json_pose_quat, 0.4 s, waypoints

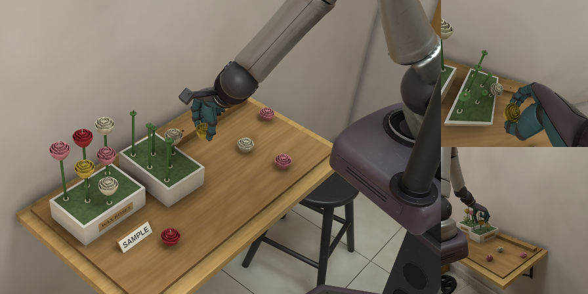R 401 299 958, 0 0 -100, 97 -23 0, 35, tips 15 21 124, 24 71 125, 6 72 125, -10 41 57, -21 41 52. Base. Camera -476 985 1848, 58 -49 -65, -59 -80 7
{"arm": {"position": [0.401, 0.299, 0.958], "rotation": [0.001, -0.784, -0.621, 0.001], "gripper": 0.035, "thumb": [0.015, 0.021, 0.124], "index": [0.024, 0.071, 0.125], "middle": [0.006, 0.072, 0.125], "ring": [-0.010, 0.041, 0.057], "little": [-0.021, 0.041, 0.052]}, "base": [0.000, 0.000, 0.000]}

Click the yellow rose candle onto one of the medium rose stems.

{"arm": {"position": [0.432, 0.369, 0.998], "rotation": [0.000, -0.712, -0.702, 0.001], "gripper": 0.020, "thumb": [0.016, 0.034, 0.121], "index": [0.023, 0.065, 0.124], "middle": [0.006, 0.066, 0.124], "ring": [-0.010, 0.042, 0.056], "little": [-0.021, 0.041, 0.051]}}
